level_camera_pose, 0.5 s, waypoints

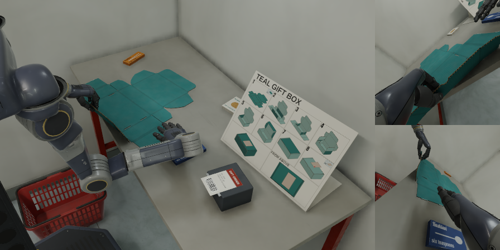R -66 943 937, -10 97 24, -36 -26 90, 28, tips 55 104 74, 27 141 100, 4 153 102, -17 145 97, -40 123 85. L -393 928 1169, 20 97 12, -83 23 -51, 0, tips 16 -41 124, 20 -55 126, 4 -53 125, -12 -50 121, -27 -50 109. Base. Camera 1774, 0 66 75, 100 0 0
R483736484490597524464474590028t500500500i500500500m500500500r500500500l500500500 L402732542520597512417523449000t500500500i500500500m500500500r500500500l500500500 B500500500

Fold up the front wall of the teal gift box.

Rt501501500i501502497m499500500 L396732540521597510413523457000t500479491i499514494m501504498r500501500
